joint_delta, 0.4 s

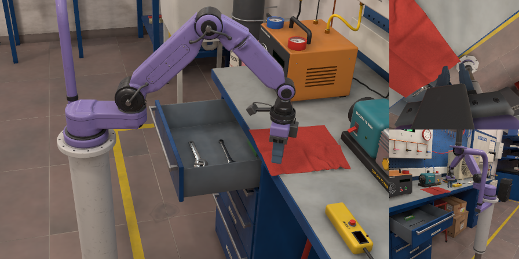R joints 13 3 39 96 0 44 12, 525 -147 294, 0 0 -100, -48 -88 0, 23. Camera 0 -1280 1136, 20 83 -53, 97 -23 1

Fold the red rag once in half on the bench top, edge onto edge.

R514469512458500531334502
